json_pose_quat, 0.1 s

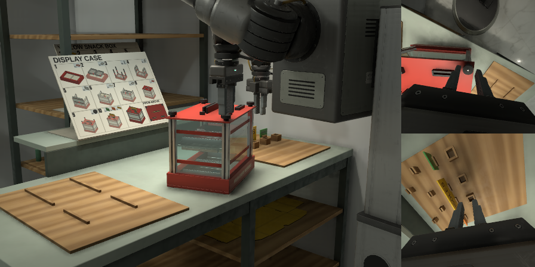R 643 -318 146, 0 0 -100, -100 0 0, 20. L 343 122 240, 0 0 -100, -36 93 0, 34. Base. Camera -587 957 454, 76 -61 -22, -63 -78 0
{"right": {"position": [0.643, -0.318, 0.146], "rotation": [0.001, 0.707, -0.708, 0.000], "gripper": 0.020}, "left": {"position": [0.343, 0.122, 0.240], "rotation": [0.001, 0.185, -0.983, -0.001], "gripper": 0.034}, "base": [0.000, 0.000, 0.000]}

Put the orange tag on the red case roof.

{"right": {"position": [0.642, -0.318, 0.147]}, "left": {"position": [0.342, 0.122, 0.258]}}
